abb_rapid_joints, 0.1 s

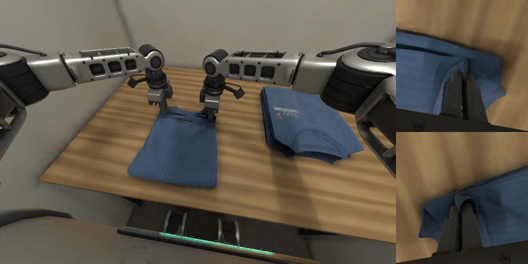R joints 89 4 -103 66 95 -78 -28, 499 13 41, -1 0 -100, -100 1 1, 3. L joints 84 39 -94 84 87 -83 -46, 506 206 41, -1 0 -100, 100 -1 -1, 4. Torso joints 344. Base. Head 8 52. Camera 115 10 430, 61 9 -79, 14 -99 0
T_ROB_R: MoveAbsJ [89.2,4.3,-103.0,65.9,95.3,-77.9,-28.3], vmax, fine, tool0;
T_ROB_R: g_MoveTo 3.5;
T_ROB_L: MoveAbsJ [84.2,39.0,-93.8,83.6,86.8,-82.5,-45.9], vmax, fine, tool0;
T_ROB_L: g_MoveTo 3.7;
Set_torso [343.8];
Set_base [0.0,0.0,0.0];
Set_head [8.0,52.1];

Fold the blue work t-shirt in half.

T_ROB_R: MoveAbsJ [88.5,3.3,-102.9,63.4,95.8,-78.5,-29.8], vmax, fine, tool0;
T_ROB_R: g_MoveTo 2.3;
T_ROB_L: MoveAbsJ [83.8,37.9,-93.9,81.5,87.2,-83.0,-46.9], vmax, fine, tool0;
T_ROB_L: g_MoveTo 1.2;
Set_base [-0.1,0.0,0.0];
Set_head [8.0,52.0];
